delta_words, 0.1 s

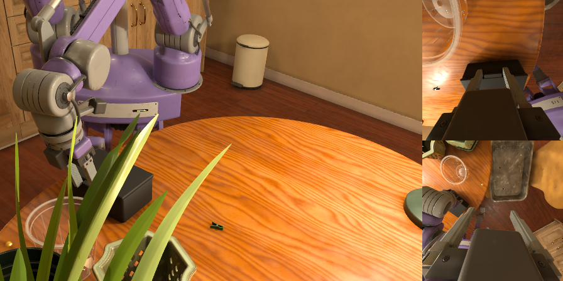R -395 241 553, 0 100 0, -99 0 -13, 80. L -200 528 638, 15 96 24, -85 0 52, 45. Camera 600, 5 53 85, 100 -9 0

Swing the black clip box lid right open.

R right 0 L right 0 close 1
